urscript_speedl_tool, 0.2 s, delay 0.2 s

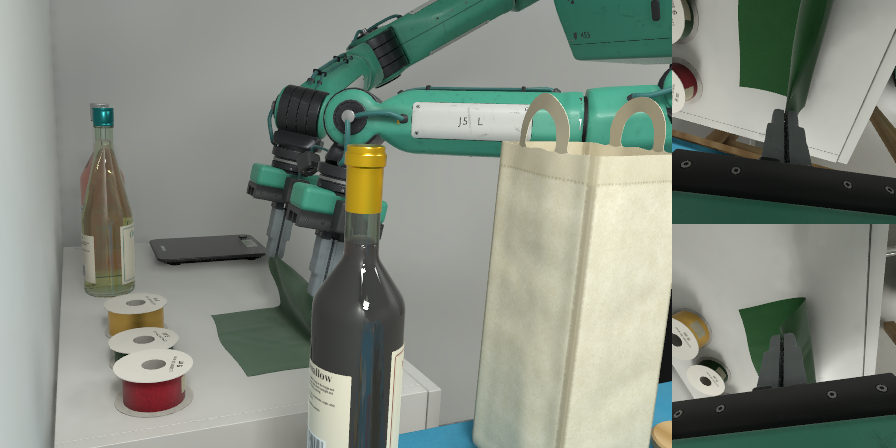R -83 239 922, -18 98 -8, 91 20 36, 2. L -11 239 746, -19 98 -8, 91 20 37, 2. Camera 341, 1 21 98, 100 -4 0

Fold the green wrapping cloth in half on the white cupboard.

speedl(in_tool([-0.003, -0.077, 0.179, 0.21, -0.01, 0.01]), a=5) # right
rq_move(255) # right
speedl(in_tool([0.002, -0.084, 0.178, 0.20, 0.01, 0.04]), a=5) # left
rq_move(254) # left
